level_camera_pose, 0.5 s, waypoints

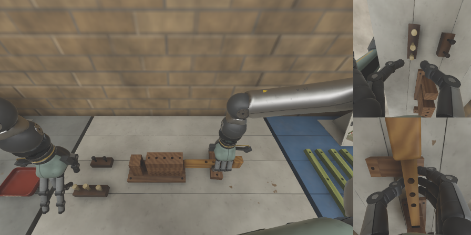R 178 593 295, 0 100 -3, 0 -4 -100, 18, tips 0 -20 144, 23 16 146, 0 16 147, -23 16 147. L -359 512 205, 0 100 0, 0 0 100, 30, tips 0 25 145, 23 -103 129, 0 -23 146, -23 -102 129. Base. Camera 686, 0 73 69, 100 0 0
R545648324500600497500496400018t500500500i500500500m500500500r500500500 L410628301500600500500500600030t500500500i500500500m500500500r500500500 B500500500

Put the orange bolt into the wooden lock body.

R528648324499600497500497400004t500523489i500488495m500487495r500487495 L410628301501600500500500600031
